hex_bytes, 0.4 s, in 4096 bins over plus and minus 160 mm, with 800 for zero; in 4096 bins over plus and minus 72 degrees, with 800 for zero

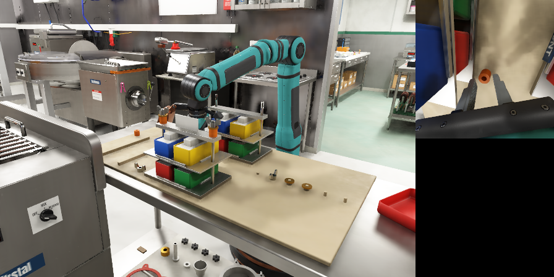R -25 410 1063, 6 98 18, -29 19 -94, 33. Base. Camera 465, 0 34 94, 100 -1 0

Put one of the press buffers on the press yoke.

8087FD8BB800800800B43800800800
